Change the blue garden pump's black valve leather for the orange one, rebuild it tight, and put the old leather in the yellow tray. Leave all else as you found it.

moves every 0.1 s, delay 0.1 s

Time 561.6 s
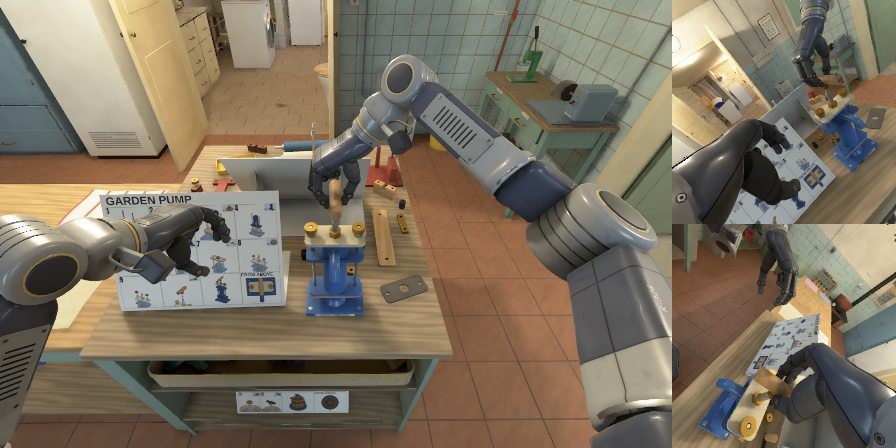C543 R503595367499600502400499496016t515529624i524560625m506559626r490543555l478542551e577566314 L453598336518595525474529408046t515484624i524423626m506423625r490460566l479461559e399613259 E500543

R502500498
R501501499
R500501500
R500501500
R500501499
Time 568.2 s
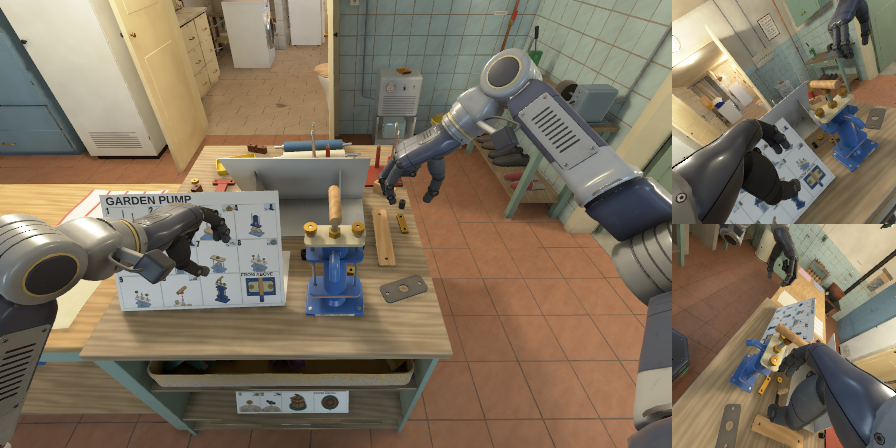C543 R541594368500600502400500508050t515514624i523579625m507579625r490540566l478539560e598567305 L453598336518595525474529408046t515484624i524423626m506423625r490460566l479461559e399613260 E500543

R510519510500517500500
R508519510500518500500e508506494
R508519510500518500500
R508518510500517500500
R508518510500517500500
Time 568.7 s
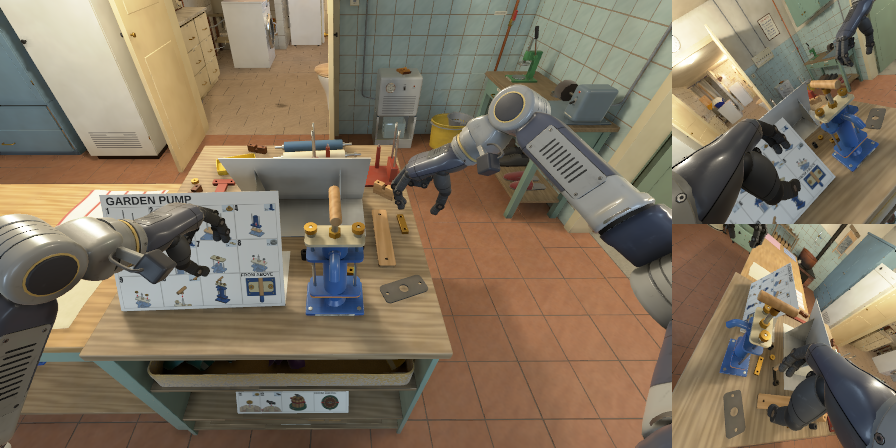C543 R546604374501600501408500539050t515514624i523579625m507579625r490540566l478539560e604572300 L453598336518595525474529408046t515484624i524423626m506423625r490460566l479461559e399613260 E500543

R509518510501517500500
R509519511501517500500
R507519511500518501500
R506520511500518501500e501505498
R507521510500517500500
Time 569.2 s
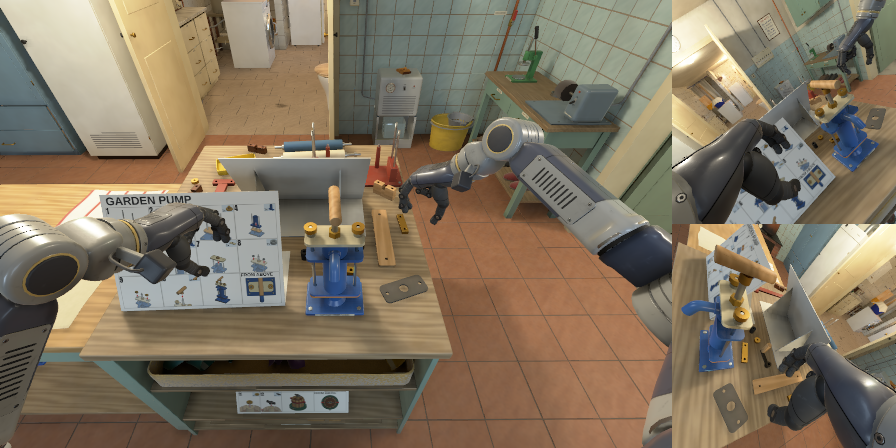C543 R551615381500600500426500567050t515514624i523579625m507579625r490540566l478539560e606577297 L453598336518595525474529408046t515484624i524423626m506423625r490460566l479461559e399613260 E500543

R507519510500517500500
R507518511501517500500
R507518511501517500500
R508519511500517500500
R508526510500517500500e495505503
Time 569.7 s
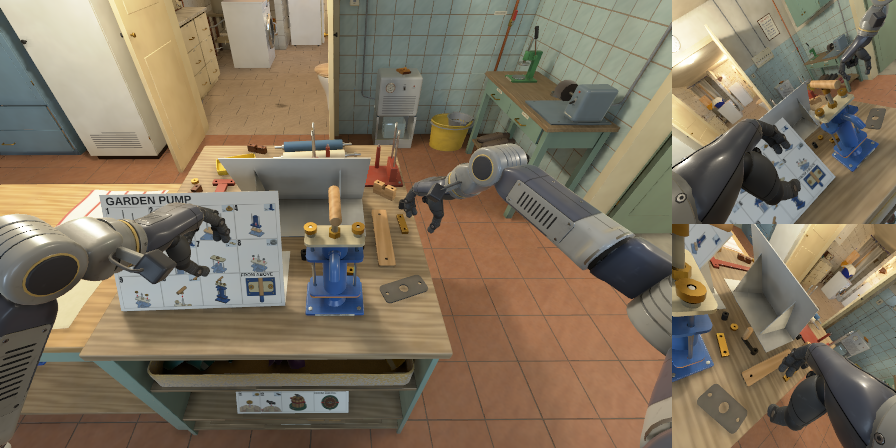C543 R555626387500600500451500587050t515514624i523579625m507579625r490540566l478539560e606580296 L453598336518595525474529408046t515484624i524423626m506423625r490460566l479461559e399613260 E500543

R507535508500515500500
R504543505500510500500
R501549502501505500500
R500549500501502500500e489521500
R502545499
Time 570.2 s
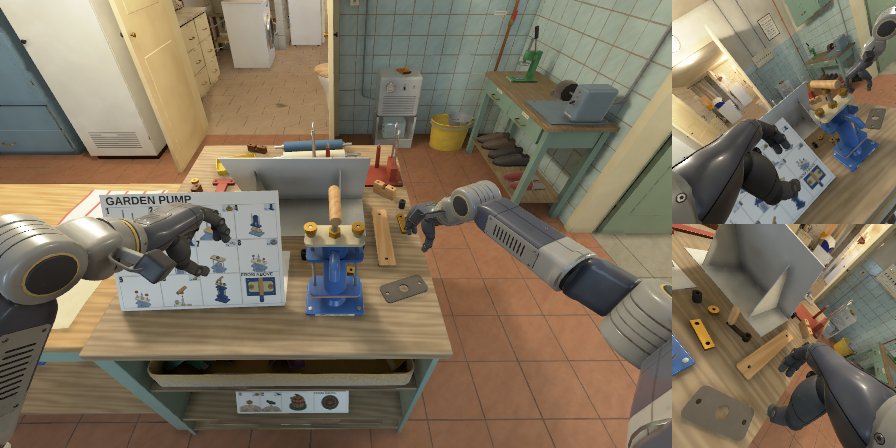C543 R557648391499600500469500595050t515514624i523579625m507579625r490540566l478539560e602588297 L453598336518595525474529408046t515484624i524423626m506423625r490460566l479461559e399613260 E500543

R502534499
R500524499
R500512500
hold
R500499499
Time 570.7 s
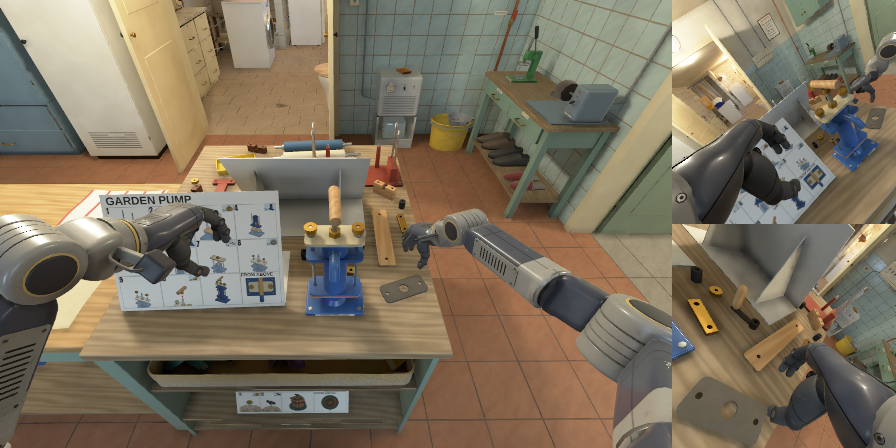C543 R557663391500600500470500595050t515514624i523579625m507579625r490540566l478539560e598595296 L453598336518595525474529408046t515484624i524423626m506423625r490460566l479461559e399613259 E500543

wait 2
Rt510505501i501508500m500503501r500500501
Rt536523496i502524498m500517503r500498510l501499503
Rt552545482i502543488m499545497r498519544l498504523
Rt544563464i502549478m498562483r493567551l490534544
Rt509569454i501537478m498549481r493600523l484572532
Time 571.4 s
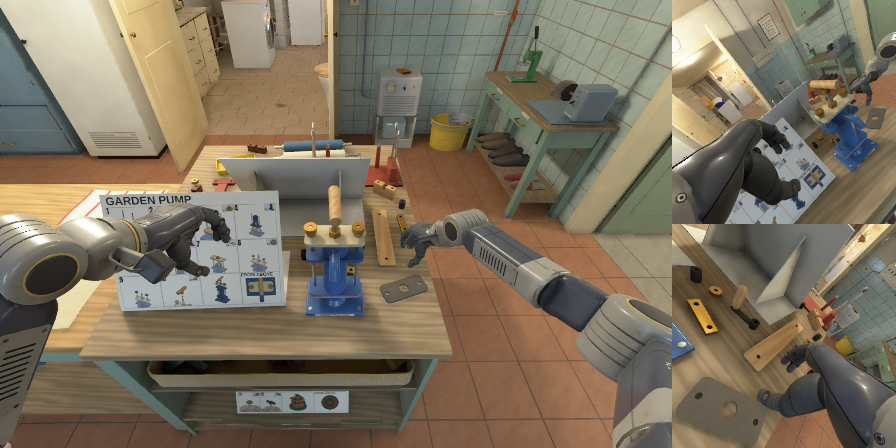C543 R557663391500600500470500595052t548533621i525602623m507598628r490539581l478537566e598595296 L453598336518595525474529408046t515484624i524423626m506423625r490460566l479461559e399613260 E500543

Rt489550464i500518487m498526484r495584493l484580501
Rt485527479i500509492m499510491l488546489
Rt492506496i498497504m499502498r500512490
Rt498489508i492470521m499473514r500488508l499498502
Rt492474514i490436528m500420511r503439516l502474512
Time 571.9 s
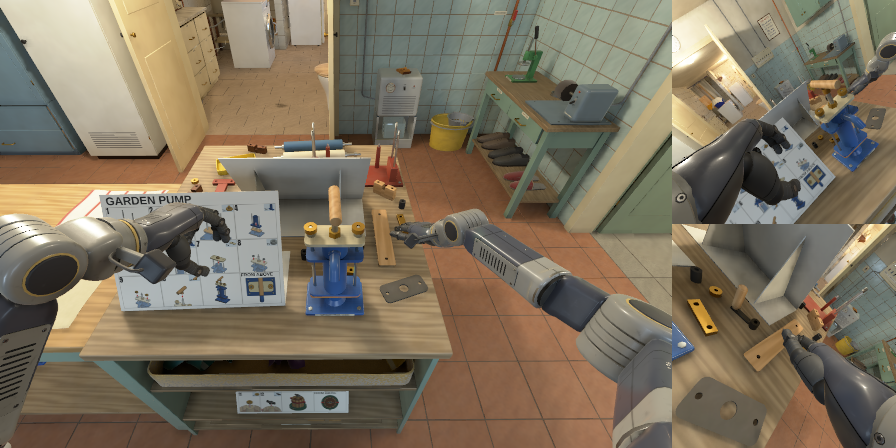C543 R557663391500600500470500595027t558603574i526640601m504649607r483640603l462616592e598595296 L453598336518595525474529408046t515484624i524423626m506423625r490460566l479461559e399613260 E500543

Rt481461511i494419518m502401474r506406488l511435500
Rt469454499i499437504m503427452r507418456l515428472
Rt475466495i501467496r504459450l511451459
Rt483479494l506486468
Rt493493498i500496499m500499495l504499489
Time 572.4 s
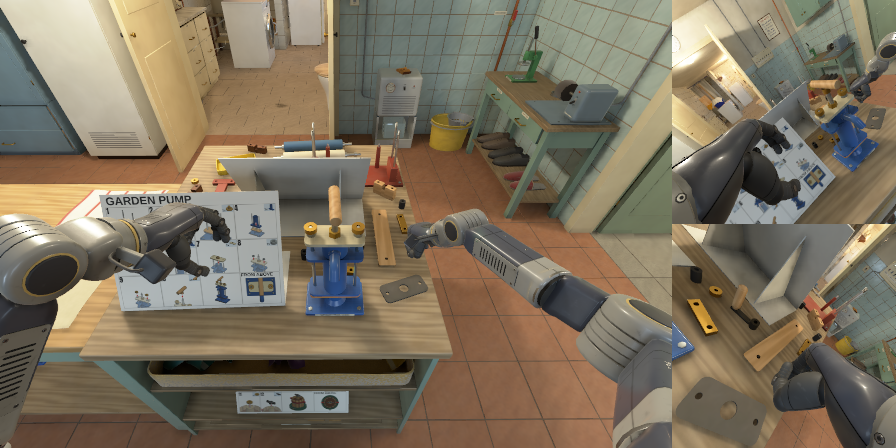C543 R557663391500600500470500595000t530553584i517552626m506544579r490540576l474540574e598595296 L453598336518595525474529408046t515484624i524423626m506423625r490460566l479461559e399613260 E500543

R500500499t496496498i500498500r500500496l501500495
R500509498m500500499
R500520496l500500497
R501524495
R501522497
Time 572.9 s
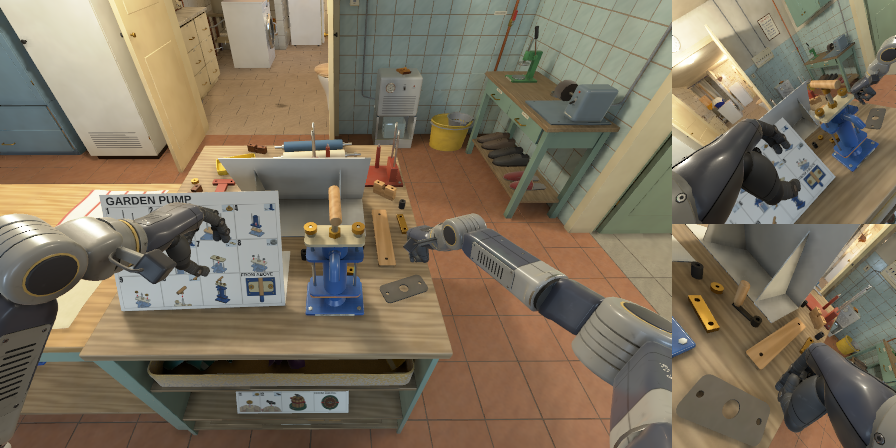C543 R557667391500600500470500595000t521544581i517548625m506543574r490540566l477539560e596597296 L453598336518595525474529408046t515484624i524423626m506423625r490460566l479461559e399613260 E500543

R500519498e492505502
R499516498
R500510494
R500505488
R501500486
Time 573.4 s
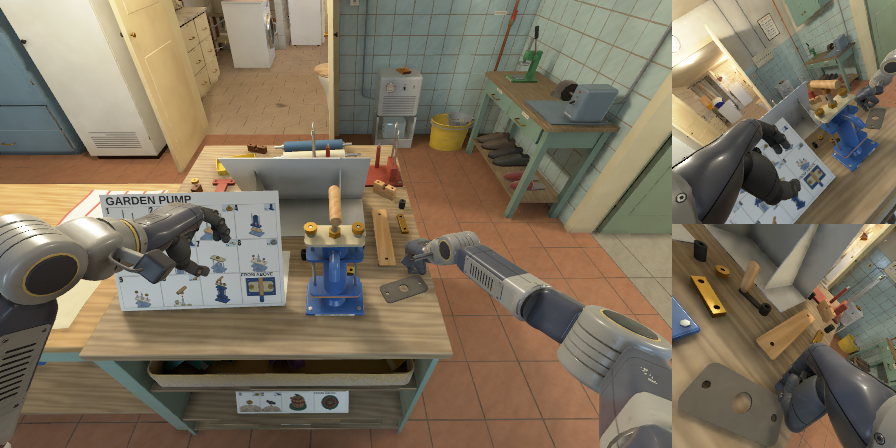C543 R557677389500600500470500595000t521544580i517548625m506543574r490540566l478539560e594601295 L453598336518595525474529408046t515484624i524423626m506423625r490460566l479461559e399613259 E500543

R500499485
R500499485
R501499486
R501499486
R500498486
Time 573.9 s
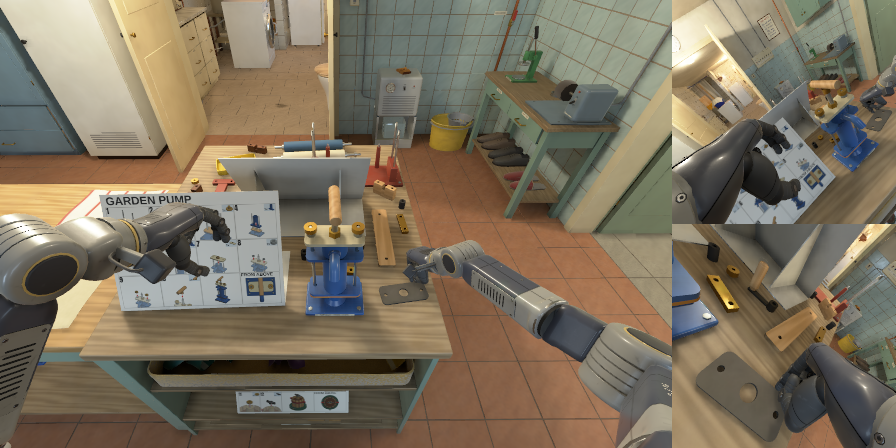C543 R558677382500600500470499595000t521544580i517548625m506543574r490540566l478539560e599603290 L453598336518595525474529408046t515484624i524423626m506423625r490460566l479461559e399613260 E500543

R500493490
R500487494e506494500
R495487492e506493500
R490491486
R487494483
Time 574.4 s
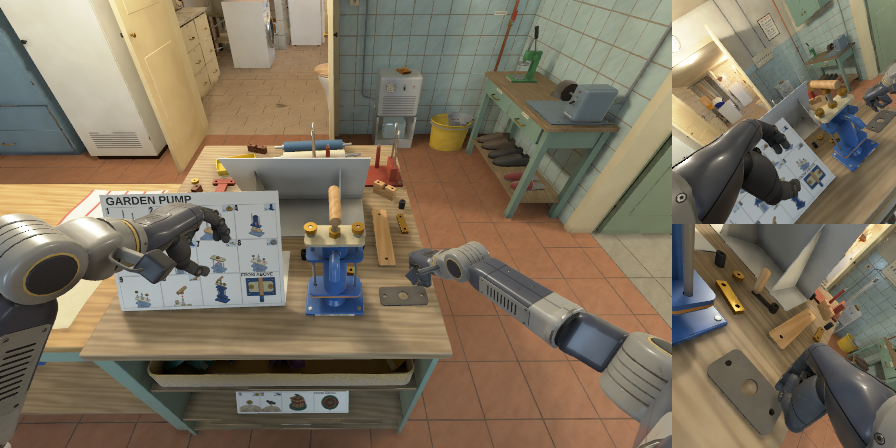C543 R557673377500600500470500595000t521544580i517548625m506543574r490540566l478539560e604602287 L453598336518595525474529408046t515484624i524423626m506423625r490460566l479461559e399613260 E500543

R488496484
R492497489
R497499495
hold
hold
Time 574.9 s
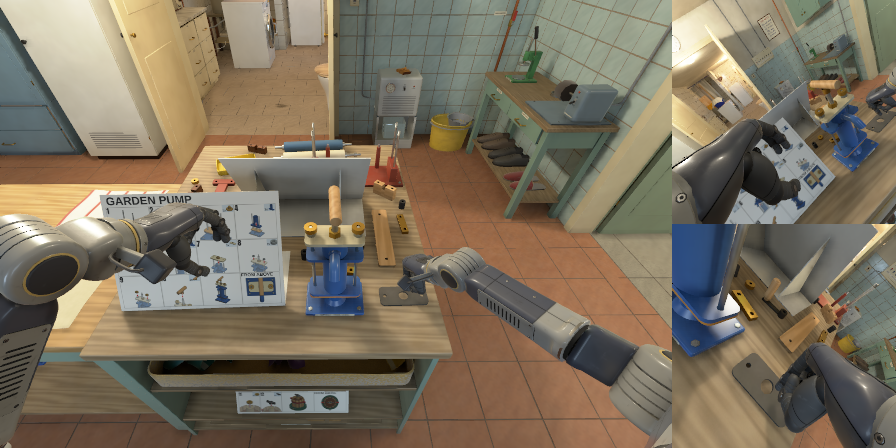C542 R552671371500600500470500595000t521544580i517548625m506543574r490540566l478539560e605604284 L453598336518595525474529408046t515484624i524423626m506423625r490460566l479461559e399613260 E500543

hold
hold
R498507497
R496514496500500499500
R498514497
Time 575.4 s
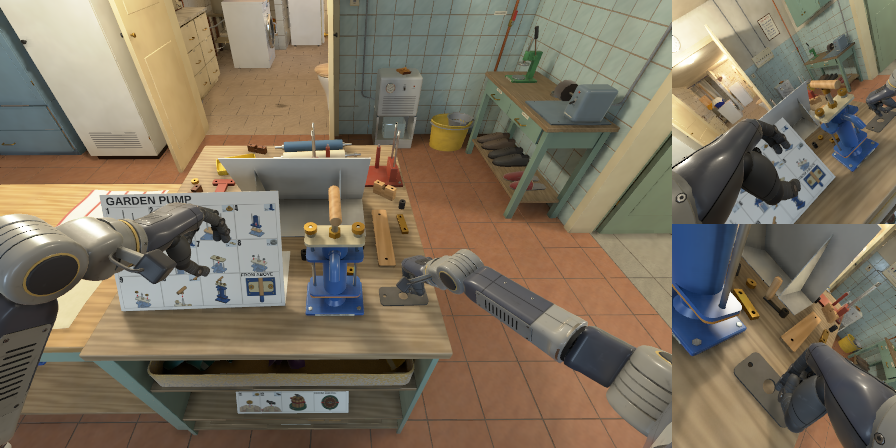C543 R551674371500600500470500595000t521544580i517548625m506543574r490540566l478539560e605604283 L453598336518595525474529408046t515484624i524423626m506423625r490460566l479461559e399613260 E500543

R502510499
R508506499
R513501498
R516499498e507495497
R516499498
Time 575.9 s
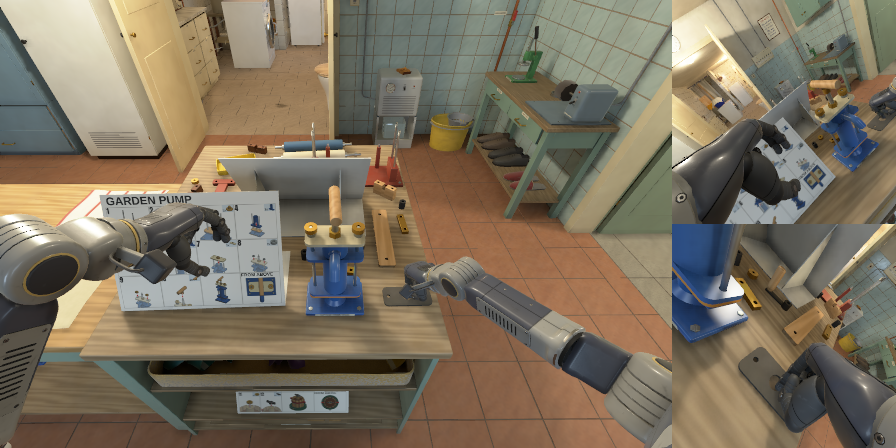C543 R555678370501600500470500595000t521544580i517548625m506543574r490540566l478539560e604606282 L453598336518595525474529408046t515484624i524423626m506423625r490460566l479461559e399613260 E500543

R515499499
R514500500
R514500499
R515500499
R515500499
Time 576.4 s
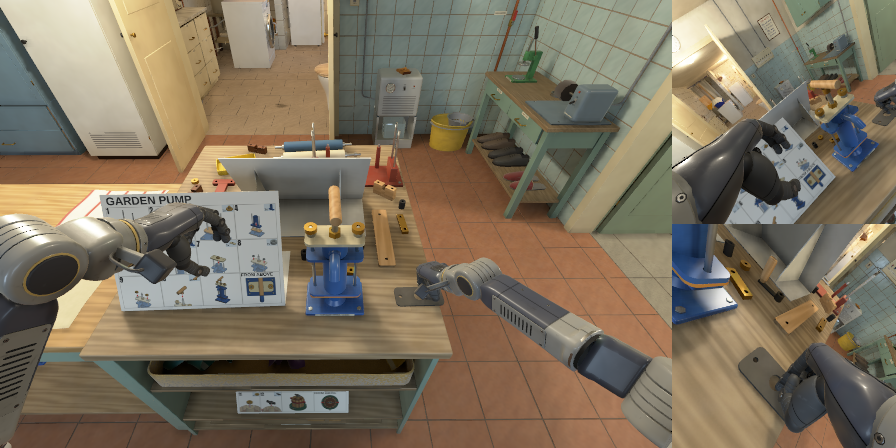C543 R562678370501600500470500595000t521544580i517548625m506543574r490540566l478539560e608604280 L453598336518595525474529408046t515484624i524423626m506423625r490460566l479461559e399613260 E500543

R513499499
R508497499
R502492499
R500485498500501500500e505492501
R501480498500503499500
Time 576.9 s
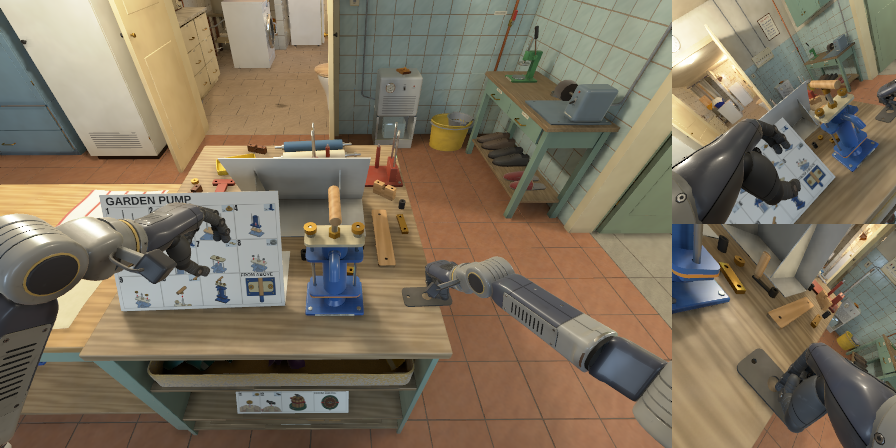C543 R567675370501600500470500595000t521544580i517548625m506543574r490540566l478539560e609603278 L453598336518595525474529408046t515484624i524423626m506423625r490460566l479461559e399613260 E500543

R508482499501507497500
R514487500502512496500
R516491501503514496500
R515493501503513496500
R512494501502510496500
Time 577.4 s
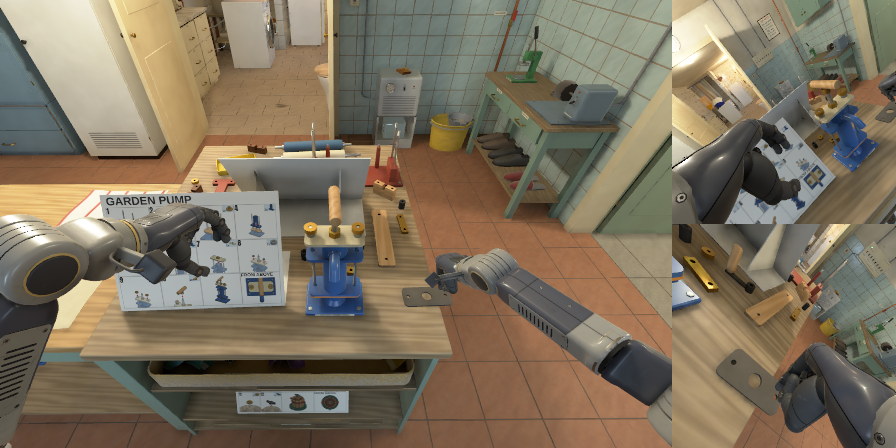C543 R573668371506600503488498599000t521544580i517548625m506543574r490540566l478539560e612602276 L453598336518595525474529408046t515484624i524423626m506423625r490460566l479461559e399613260 E500543

R509495500501507497500
R504497499501504498500
hold
hold
hold
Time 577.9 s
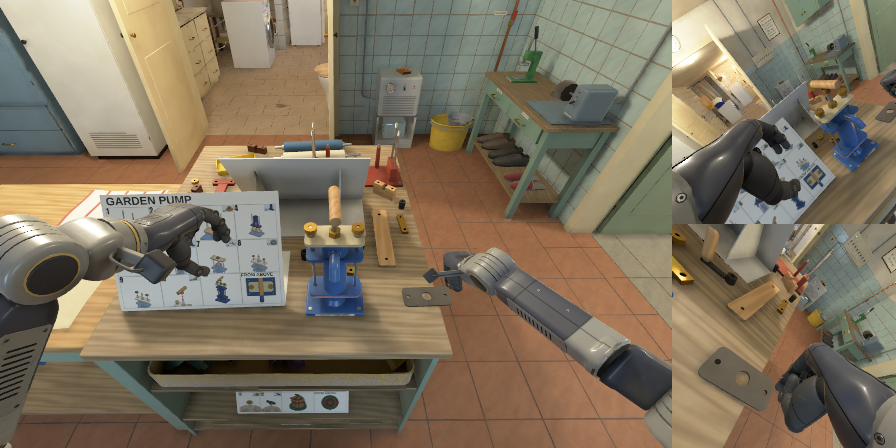C543 R577667371511599504497497600000t521544580i517548625m506543574r490540566l478539560e611604275 L453598336518595525474529408046t515484624i524423626m506423625r490460566l479461559e399613260 E500543

hold
R499499499
hold
R499499500
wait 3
Rt500501502i499503501m500500501
Rt499498518i499517504m499501512
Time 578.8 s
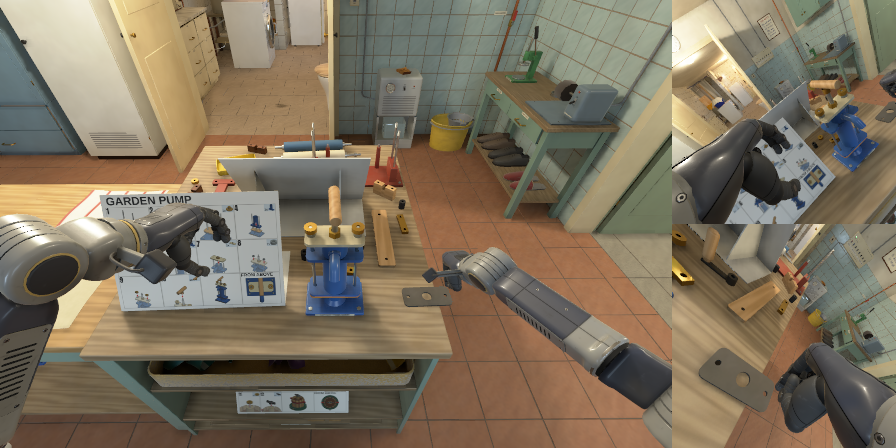C543 R577667371511599504497497600000t521544580i517548625m506543574r490540566l478539560e611604275 L453598336518595525474529408046t515484624i524423626m506423625r490460566l479461559e399613260 E500543

Rt496481538i500538504m498510532
Rt495458541i504547500m499538547l501500500
Rt495448525i506536497m501559538
Rt497460507m502553519
Rt499481499i504512497
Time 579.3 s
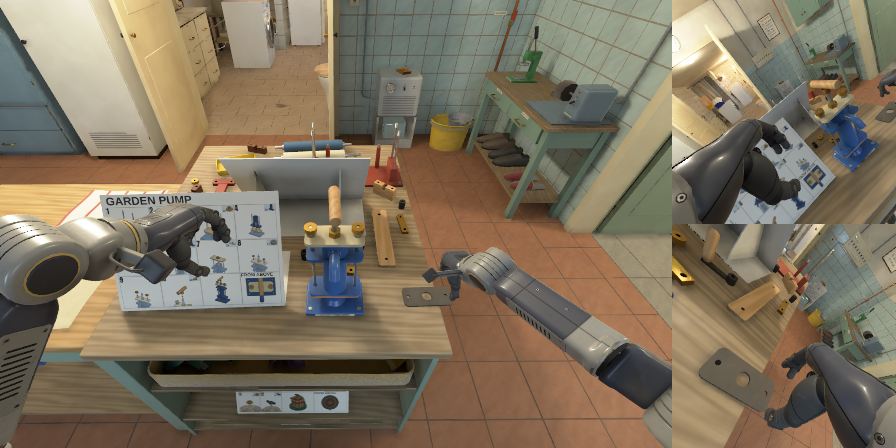C543 R577667371511599504497497600075t516501625i521594628m505587625r490540566l478539560e611604275 L453598336518595525474529408046t515484624i524423626m506423625r490460566l479461559e399613260 E500543

Rt500493498i503511497
Rt500497499
R500504499500500501500t500510501i501496499m500492500e500499502
R500512499500501503500t500509501i500489500m500489500e498503501
R500518498500502504500i500488500m500489500e495508499
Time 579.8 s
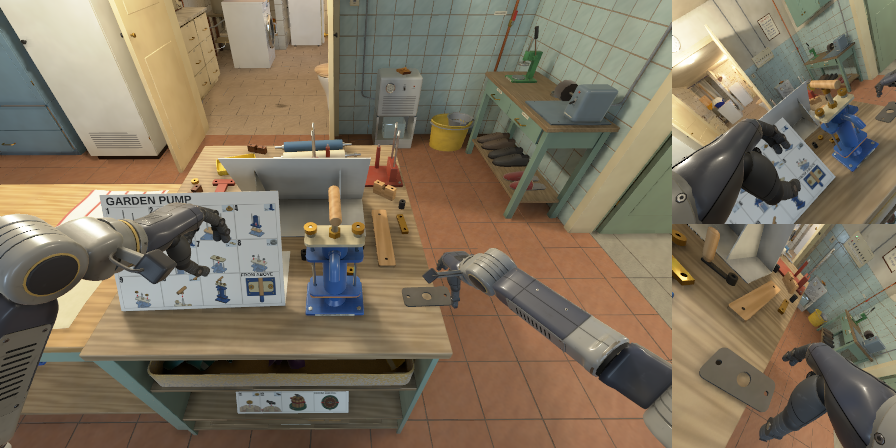C542 R577668371510599504497497600092t515493624i524599626m506601626r490540566l478539560e611603276 L453598336518595525474529408046t515484624i524423626m506423625r490460566l479461559e399613260 E500543

R499520498500502505500t500505500i500496500m500496500e494509498
R500518498500501505500t500502500m500500499
R501517498500501504500t500509501i500496501m500497500l501500499
R501513499500502503500t500502500i500499500l501500500
R500506499t500508500i500497500m500496500l501500499
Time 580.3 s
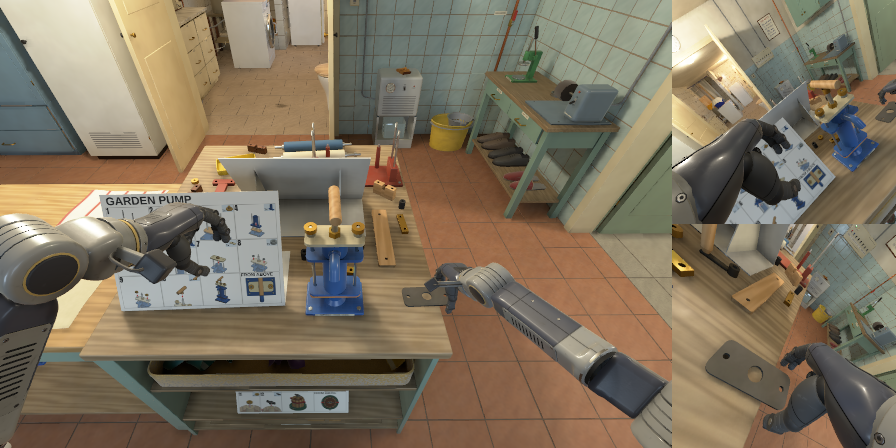C543 R576678371501600503500497600074t515503625i524590626m506593625r490540566l479539559e609608274 L453598336518595525474529408046t515484624i524423626m506423625r490460566l479461559e399613260 E500543

Rt500498500i500502500m500499500l500500501
Rt500498500i500501500
hold
hold
R500498499
R499497499t500503500i500497500m500495500
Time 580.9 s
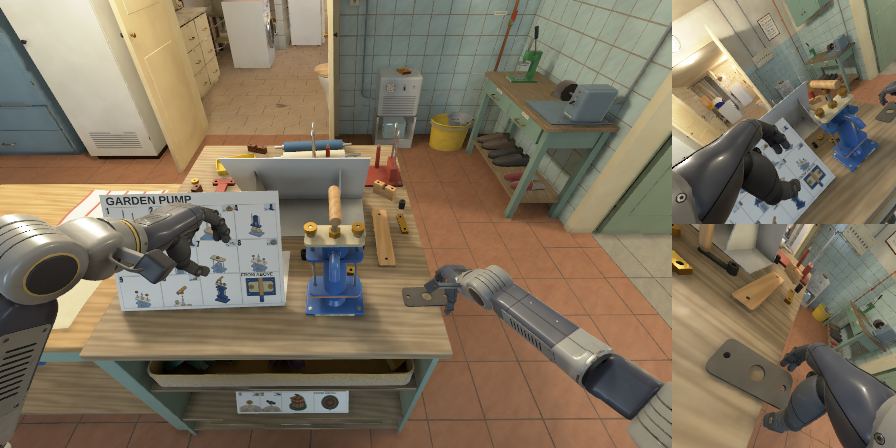C543 R576679371501600503501497600074t515503625i524591626m506591625r490540566l479539560e608608274 L453598336518595525474529408046t515484624i524423626m506423625r490460566l479461559e399613260 E500543

hold
Ri500497500m500495500
Rt500503500i500497500m500495500
Ri500497500m500495500
Rt500503500i500497500m500495500
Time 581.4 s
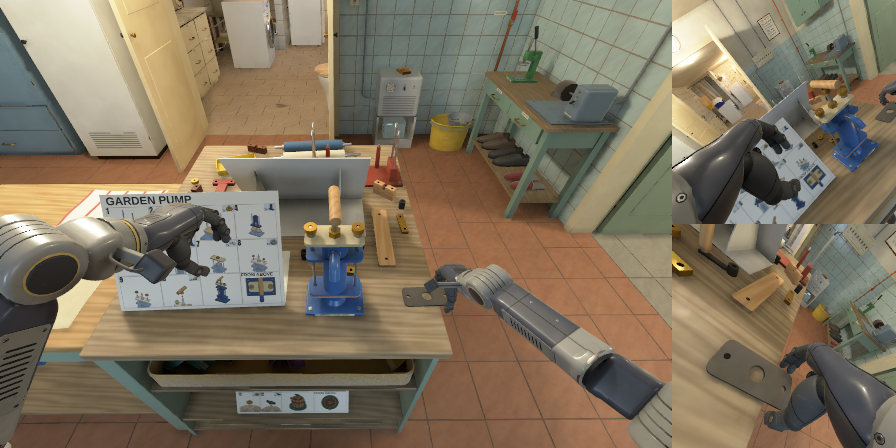C543 R576679371501600503501497600066t515506625i524588626m506586625r490540566l479539560e608608274 L453598336518595525474529408046t515484624i524423626m506423625r490460566l479461559e399613260 E500543

Rt500503500i500496500m500495500
Rt500503500m500495500
Rt500503500i500496500m500495500
Rt500498500i500496500m500500499
Ri500496500m500501500
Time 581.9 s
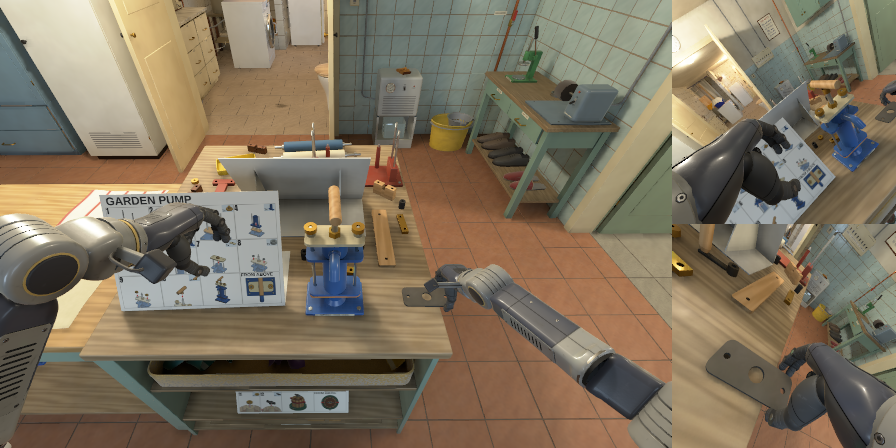C543 R576679371501600503501497600058t515508625i524583626m506580626r490540566l479539560e608608274 L453598336518595525474529408046t515484624i524423626m506423625r490460566l479461559e399613260 E500543

Ri500495500
Ri500495499
Ri500494500
Rt500507499i500497499m500497499l500500499
Rt501520499i499493499m500491498r500501498l501500498
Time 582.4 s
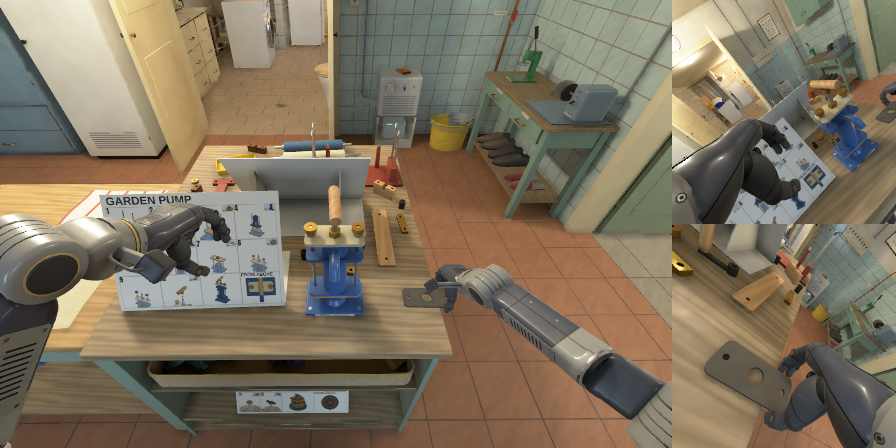C543 R576679371501600503501497600058t515506625i524577625m506580626r490540566l479539560e608608274 L453598336518595525474529408046t515484624i524423626m506423625r490460566l479461559e399613260 E500543

Rt502531496i498488498m500486497r500500497l501500497
Rt502530495i498485497m500487496
Rt502531494i498481496m499485496r500500497l501500497
R500496499t502531494m499484496r500500497 L493500495500500501500
R499490499l501501497 L482500489501500503500
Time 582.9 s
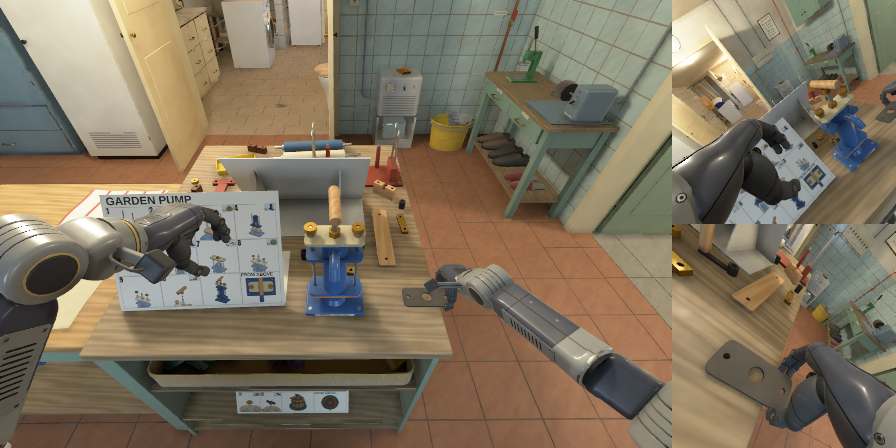C543 R576679371501600503501497600052t515510624i523577625m507577625r490540563l479539557e608608274 L453598336518595525474529408046t515484624i524423626m506423625r490460566l479461559e399613260 E500543

R497482497m500485496r500500497 L473500484502499504500
R494477492t502532494l500500498 L468501480502499505500
R493476490r500501497l500500498e508493497 L470501480501499505500
R494480490 L476500485501500504500
R495487493 L485500491500500503500
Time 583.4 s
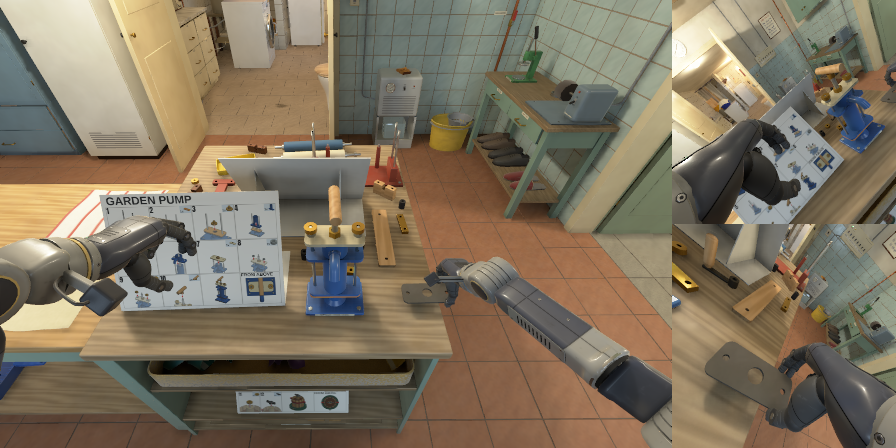C542 R574669369501600503501497600052t515509624i523576625m506577625r490540559l479539553e611606272 L439598328511595528473530408046t515484624i524423626m506423625r490460566l479461559e399616248 E500543

Rr499501499l500501499 L494500496
hold
R500499499
Rr500501499l500501499
hold
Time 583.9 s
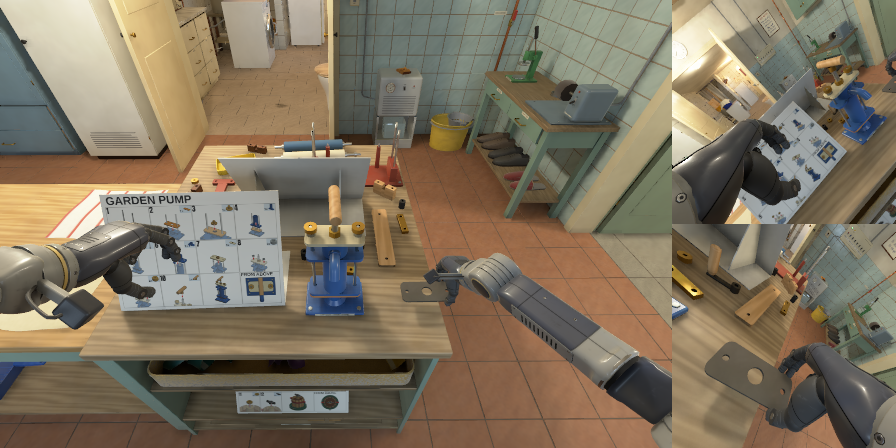C543 R573666367501600503501497600052t515509624i523576625m506577625r490541557l479540552e612605271 L435598326508596528473529408046t515484624i524423626m506423625r490460566l479461559e399616245 E500543

hold
R499486500
R499471500
R500458494501498500500e512483499
R500452486502497500500e516481491
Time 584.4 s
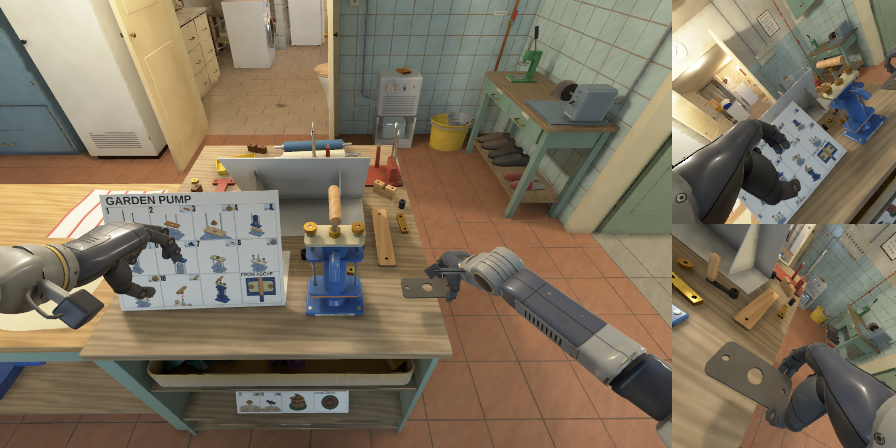C543 R573660367501600503501497600052t515509624i523576625m506577625r490542556l478541551e614603272 L435598326508596528473529408046t515484624i524423626m506423625r490460566l479461559e399616245 E500543

R501452476504495501500e518484481
R501455470505493501500e518487472
R502457467506493501500e517487468
R502457466506492501500e516486466
R502457466506492501500e514484465
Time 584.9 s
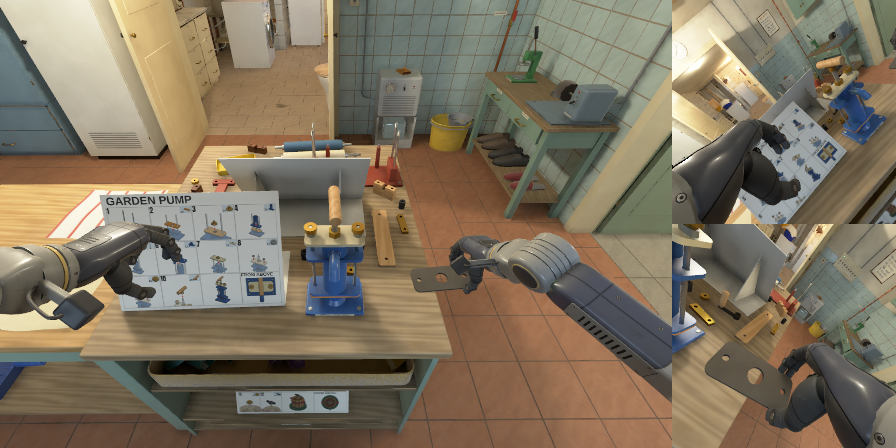C542 R573635355499599511491489599052t515509624i523576625m506577625r490542556l478541551e623595260 L435599326508596528473529408046t515484624i524423626m506423625r490460566l479461559e399617245 E500543

R503455467506492502500e512482464
R503455467506492502500e509482464
R503457467506492501500e506484464
R503459469505493501500e504484466
R503463472505494501500e501487468
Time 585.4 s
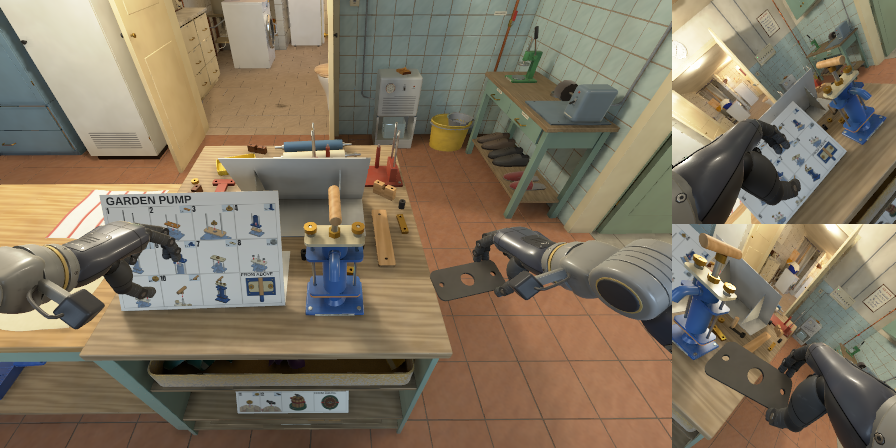C542 R574612338495597523477477595052t515509624i523576625m507577625r490542556l478541551e629586240 L435598326508596528473529408046t515484624i524423626m506423625r490460566l479461559e399617245 E500543

R502471478504495501500e499491475
R501480484502496501500e499494483
R500489492501498501500
hold
hold
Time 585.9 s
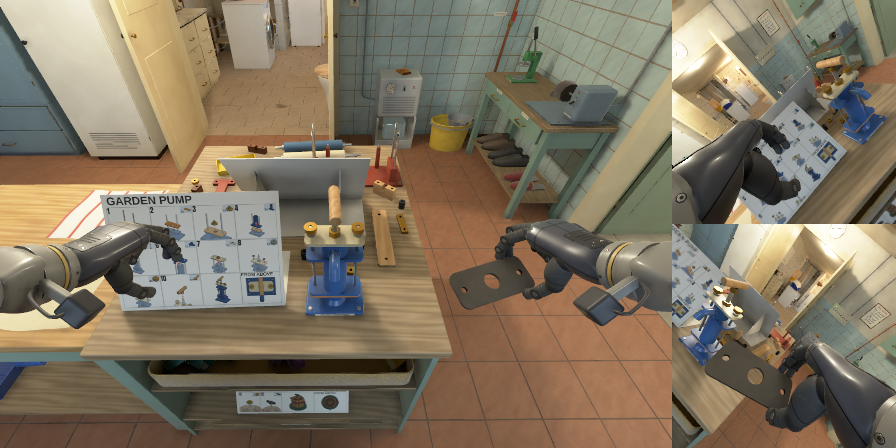C542 R575598328492596528470471591052t515509624i523576625m507577625r490542556l478541551e629582229 L435599327508596528473529408046t515484624i524423626m506423625r490460566l479461559e399617245 E500543

hold
Ri499483497r500501500
B499494499
B498483498
B496470498
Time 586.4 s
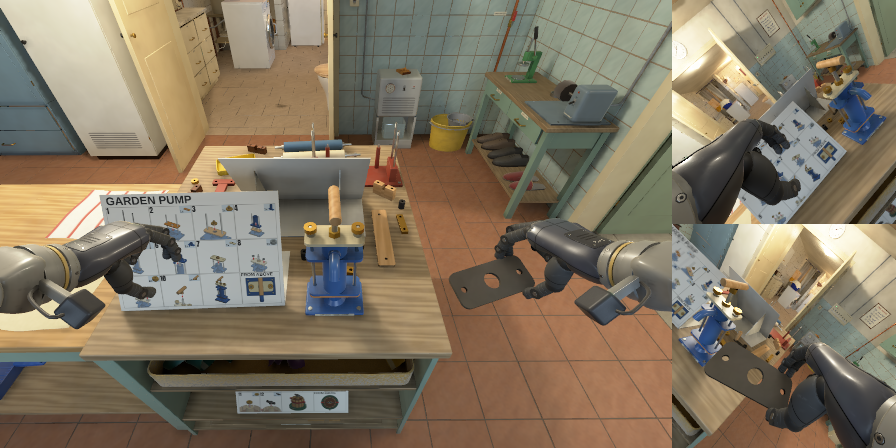C542 R575598328492596528470471591052t515509624i524576626m507577625r490543556l478541551e630582228 L435599326509596528473529408046t515484624i524423626m506423625r490460566l479461559e400617245 E500543

R507501498 B495460497
B493451496
B492445495
B492441495
B492440494
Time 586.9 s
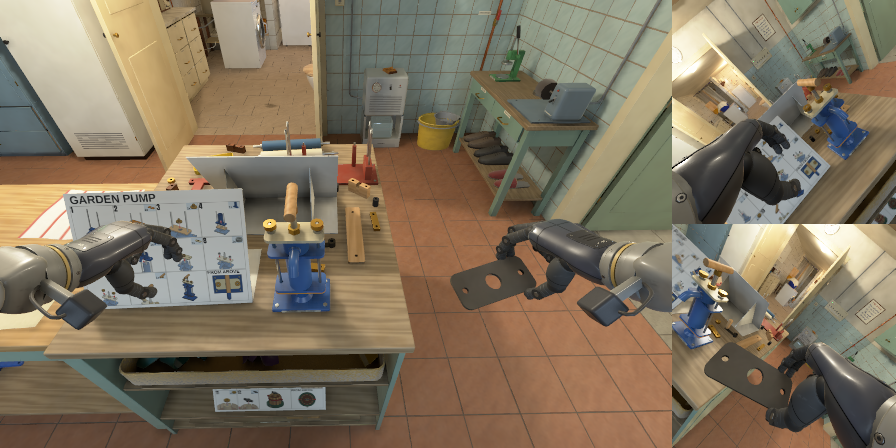C542 R576598328491596528471471591052t515509624i524576626m507577625r490543556l478541551e629582228 L436599326508596528472529408046t515484624i524423626m506423625r490460566l479461559e399617245 E500543

B492441494
B492445495
B493452496
B495460497
B497471497
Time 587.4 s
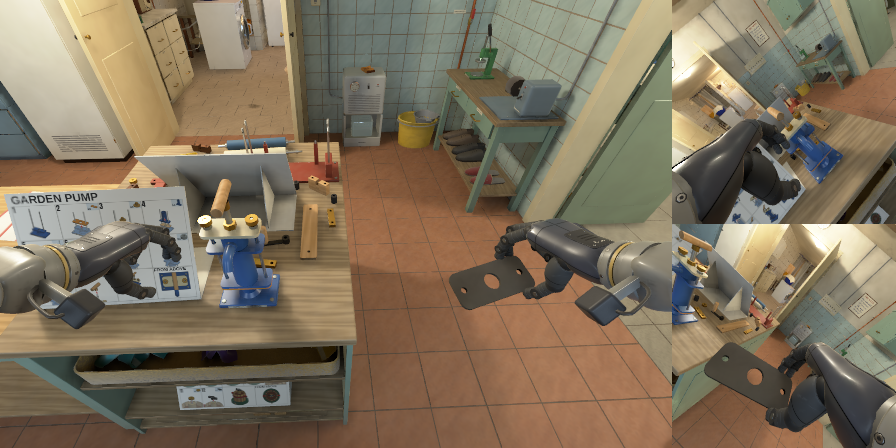C542 R575598328491596528470471591052t515509624i524576626m507577625r490543556l478541551e627582228 L435598326508596528473529408046t515484624i524423626m506423625r490460566l479461559e398617245 E500543

B498483498
L495501500 B499493500
B500496505
Rt503532494 B500493511
B500486518
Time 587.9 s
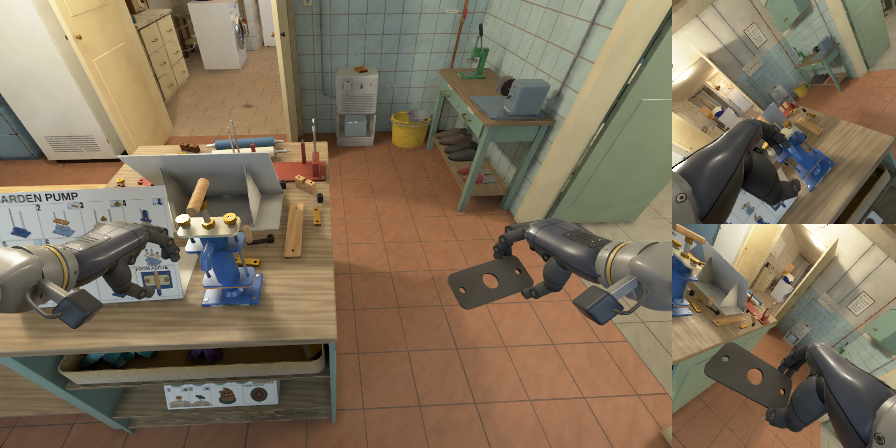C542 R574598328491596528470471591052t515509624i524576626m507577625r490543556l478541551e628582229 L434599327508596528473529408046t515484624i524423626m506423625r490460566l479461559e399617245 E500543

B500480524
B500475531
B501470537
B502465543
B502461549
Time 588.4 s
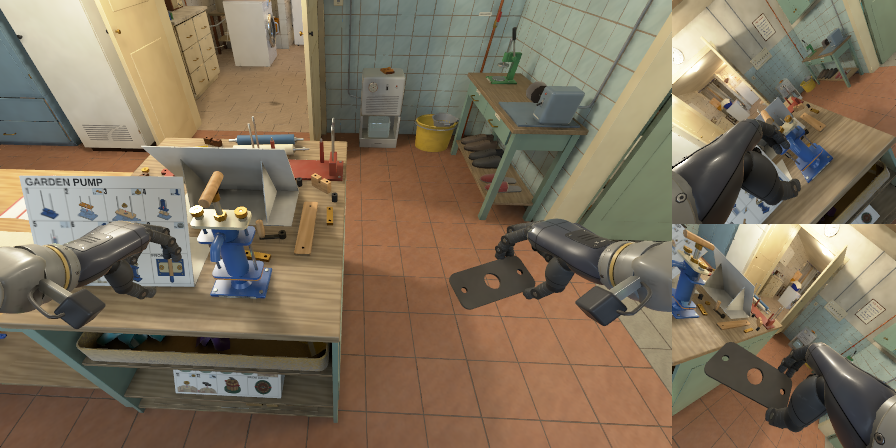C542 R575598328491596528471471591052t515509624i524576626m507577625r490543556l478541551e629582229 L435598327508596528473529408046t515484624i524423626m506423625r490460566l479461559e399617246 E500543

B502458555
B503454560
B503449564
B503446569
B504443573
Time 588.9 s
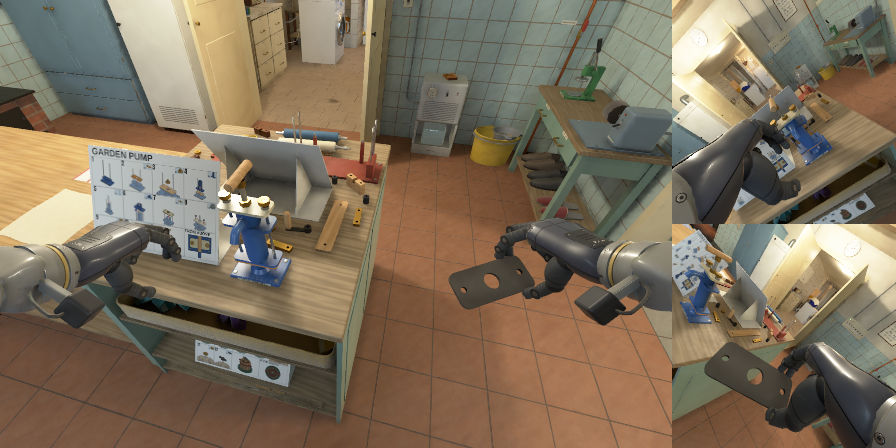C542 R575598328491596528470471591052t515509624i524576626m507577625r490543556l478541551e632582232 L435599327509596528473529408046t515484624i524423626m506423625r490460566l479461559e402617243 E500543

B504440576
B504438578
B505437580
B505436582
B505434584
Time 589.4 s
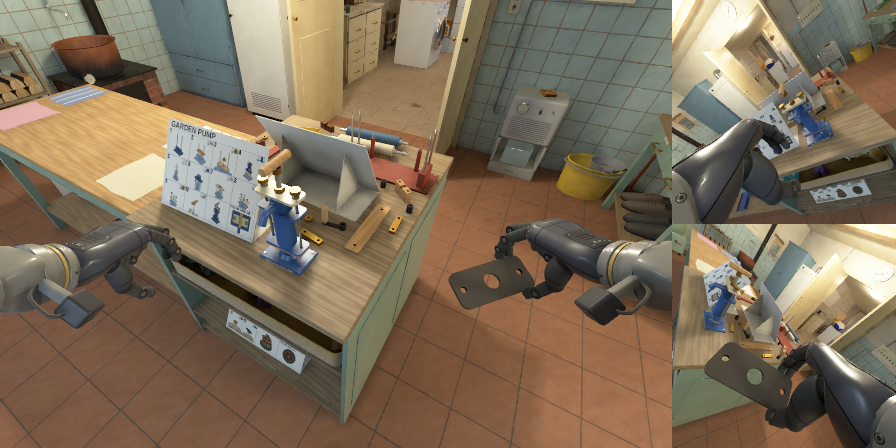C542 R575598329491596528470471591052t515509624i524576626m507577625r490543556l478541551e629582229 L435599327508596528473529408046t515484624i524423626m506423625r490460566l479461559e399617246 E500543

B505434585
B505434585
B505434584
B505435582
B505436581
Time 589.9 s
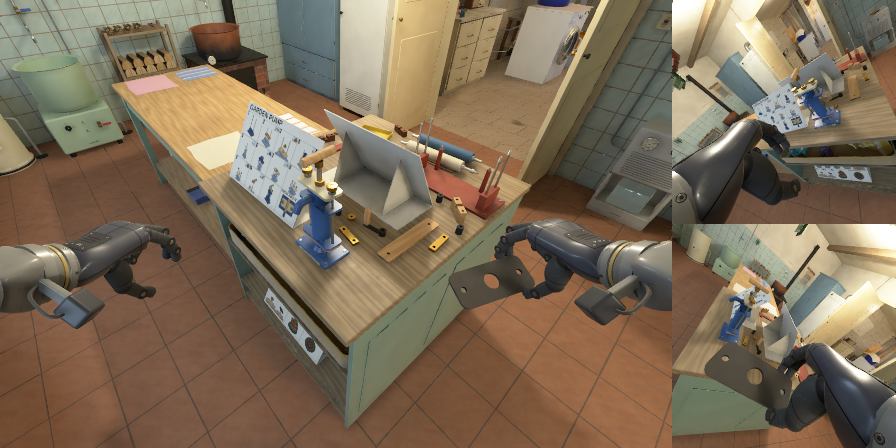C542 R575598328491596528470471591052t515509624i524576626m507577625r490543556l478541551e632582233 L435599327508596528473529408046t515484624i524423626m506423625r490460566l479461559e402617242 E500543

B505438579
B504440576
B504443573
B504445570
B503449565
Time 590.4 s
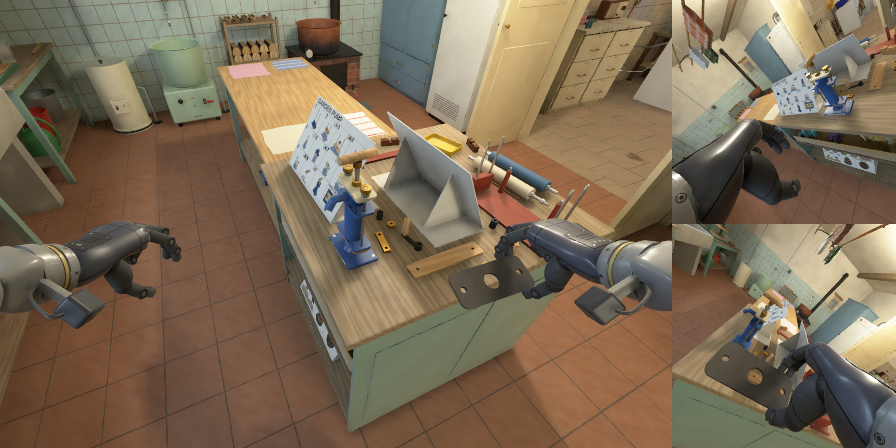C542 R575598328491596528470471591052t515509624i524576626m507577625r490543556l478541551e628582229 L435598327508596528473529408046t515484624i524423626m506423625r490460566l479461559e399617245 E500543

B502453560
B502456556
B502460551
B502465545
B501470538
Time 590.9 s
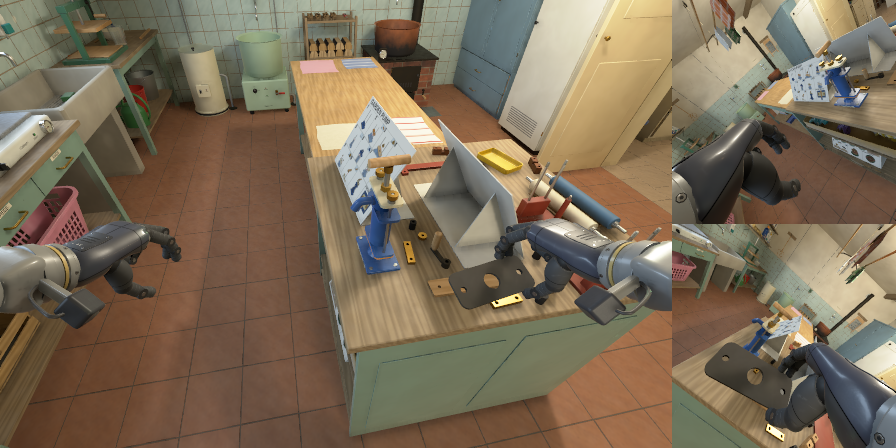C542 R575598328491596528470471591052t515509624i524576626m507577625r490543556l478541551e628582229 L435598327508596528473529408046t515484624i524423626m506423625r490460566l479461559e399617245 E500543

B501475532
B500480526
B500485519
B500490512
B500495506
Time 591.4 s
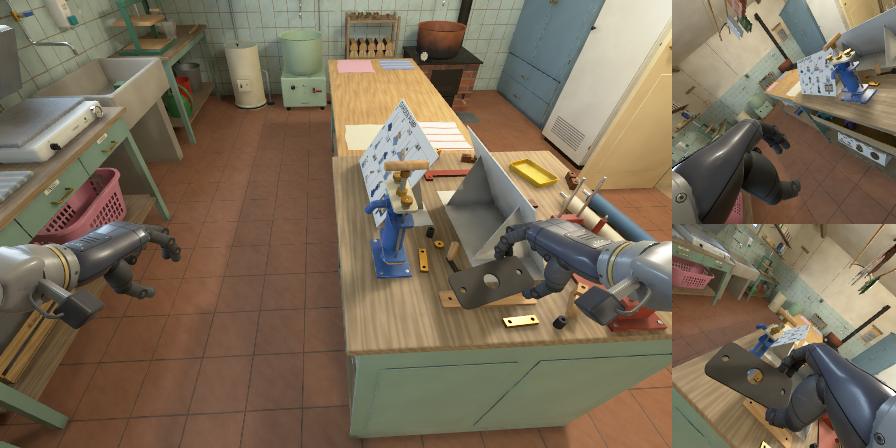C542 R575598328491596528470471591052t515509624i524576626m507577625r490543556l478541551e628582228 L435599326508596528473529408046t515484624i524423626m506423625r490460566l479461559e399617245 E500543

B500497501
B500495499
B500491500
B500486500
B500480500
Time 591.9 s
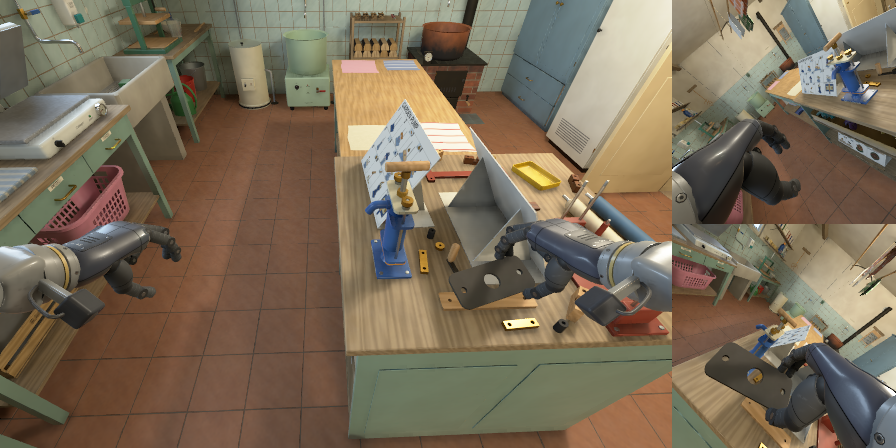C542 R576598328492596528470471591052t515509624i524576626m507577625r490543556l478541551e630582228 L435599326509596528473529408046t515484624i524423626m506423625r490460566l479461559e400617245 E500543

Rt504532494m499486496 B500476499
B500472499
B500468499
B500464500
B501460500
